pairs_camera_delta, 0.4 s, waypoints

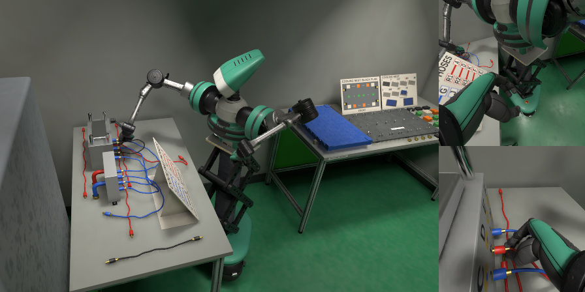R -626 -20 2057, -55 71 44, 15 -44 89, 2, tips 12 32 124, 23 45 124, 6 53 126, -10 41 61, -21 40 55. L 130 93 1576, 31 71 64, 51 44 -74, 29, tips 15 -25 124, 24 -69 125, 7 -68 125, -10 -40 66, -21 -39 60. Base. Camera 2093, 8 -82 -56

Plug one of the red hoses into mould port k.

R: position x=-12 y=+5 z=+1 rotation rx=-0.3 ry=-0.4 rz=+0.3 grip=-2 thumb thumb_x=+4 thumb_y=+8 thumb_z=-2 index index_x=+0 index_y=-1 index_z=-1 middle middle_x=+0 middle_y=-7 middle_z=-3 ring ring_x=+0 ring_y=+0 ring_z=+0 little little_x=+0 little_y=+0 little_z=+0 | L: position x=-4 y=+1 z=-1 rotation rx=+0.1 ry=+0.1 rz=-0.2 grip=+1 thumb thumb_x=+0 thumb_y=+0 thumb_z=+0 index index_x=+0 index_y=+0 index_z=+0 middle middle_x=+0 middle_y=-1 middle_z=+0 ring ring_x=+0 ring_y=+0 ring_z=+0 little little_x=+0 little_y=-1 little_z=-1 | base forward=+0 left=+0 turn_left=+0.0
